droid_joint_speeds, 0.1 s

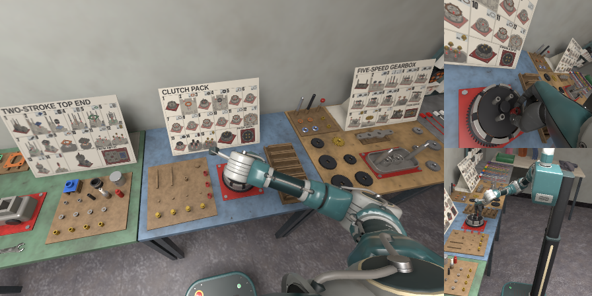R joints 28 41 -57 113 8 -99 98, 468 -179 888, 1 0 -100, 71 -71 1, 5, tips 15 32 125, 16 60 125, 6 43 70, -10 40 62, -21 39 56. Torso joints 814. Base. Head -11 53. Camera 126 -18 1527, 59 -11 -80, -19 -98 0

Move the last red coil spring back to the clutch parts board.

[0.03, 0.02, 0.05, 0.10, 0.05, -0.10, -0.04, 1.00, 0.000, 0.000, 0.000, 0.000, 0.000, 0.000, 0.000, 0.000, 0.000, 0.000, 0.000, 0.000, 0.000, 0.000, 0.000, 0.000, 0.000, 0.000, 0.00, 0.00, 0.00]
